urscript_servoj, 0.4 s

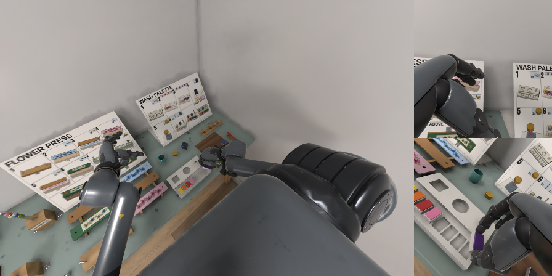R joints -31 51 -21 127 23 -35 19, 368 -254 874, 2 11 -99, 94 33 6, 13, tips 16 27 123, 25 67 125, 6 45 64, -13 42 56. L joints 2 16 -39 117 -19 -44 82, 548 -8 1073, 42 -64 -65, -91 -29 -30, 96, tips 17 13 122, 29 -106 123, 6 -107 125, -18 -107 121. Torso joints 787. Base. Camera 108 -47 1534, 48 -38 -79, -62 -78 0
servoj([-0.5451, 0.8976, -0.3587, 2.2207, 0.4052, -0.6060, 0.3286]) # right
rq_move(220) # right
set_thumb([0.016, 0.027, 0.123]) # right
set_index([0.025, 0.067, 0.125]) # right
set_middle([0.006, 0.045, 0.064]) # right
set_ring([-0.013, 0.042, 0.056]) # right
servoj([0.0327, 0.2850, -0.6867, 2.0429, -0.3393, -0.7667, 1.4375]) # left
rq_move(0) # left
set_thumb([0.017, 0.013, 0.122]) # left
set_index([0.029, -0.106, 0.123]) # left
set_middle([0.006, -0.107, 0.125]) # left
set_ring([-0.018, -0.107, 0.121]) # left
set_torso([0.787])
set_base([0.000, 0.000, 0.0000])

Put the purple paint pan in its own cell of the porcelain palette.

servoj([-0.5987, 0.4975, -0.4015, 2.2124, -0.0143, -0.7795, 0.5347]) # right
rq_move(255) # right
set_thumb([0.019, 0.036, 0.121]) # right
set_index([0.025, 0.059, 0.122]) # right
set_ring([-0.013, 0.043, 0.056]) # right
servoj([0.0323, 0.2843, -0.6865, 2.0422, -0.3403, -0.7660, 1.4379]) # left
set_base([0.000, 0.000, 0.0002])
